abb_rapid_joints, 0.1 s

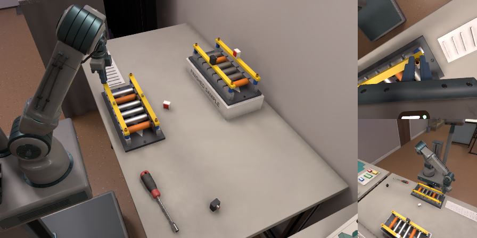R joints 12 34 74 120 -39 57 -72, 341 294 98, 0 0 -100, 42 91 0, 9. Torso joints 477. Base. Camera 234 -697 843, 29 63 -72, 91 -41 1
MoveAbsJ [12.0,33.6,74.0,119.9,-39.4,56.8,-72.0], vmax, fine, tool0;
g_MoveTo 9.2;
Set_torso [477.4];
Set_base [0.0,0.0,0.0];

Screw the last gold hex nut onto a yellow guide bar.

MoveAbsJ [7.7,28.3,66.5,119.8,-33.0,53.0,-47.5], vmax, fine, tool0;
g_MoveTo 0.2;
